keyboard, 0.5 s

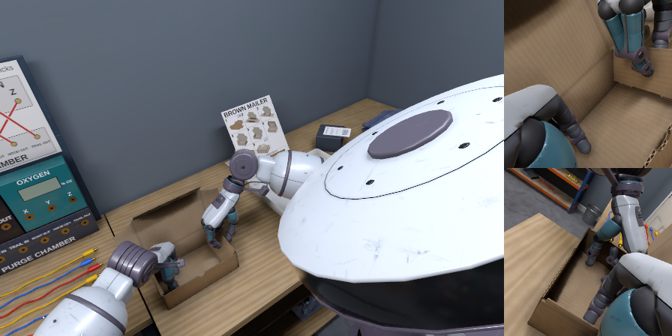R -153 746 686, 0 100 -1, -83 -1 -56, 6, tips 22 40 151, 23 79 154, 9 54 85. L -295 785 588, 9 100 2, 16 0 -99, 18, tips 21 -31 153, 22 -86 155, 9 -54 93. Base. Camera 808, -5 57 82, 100 9 0

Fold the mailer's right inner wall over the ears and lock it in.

R> d3 f10 w3 z24 thumb -1 -12 1 index -2 18 2 middle 0 0 8 L> x2 thumb -1 1 0
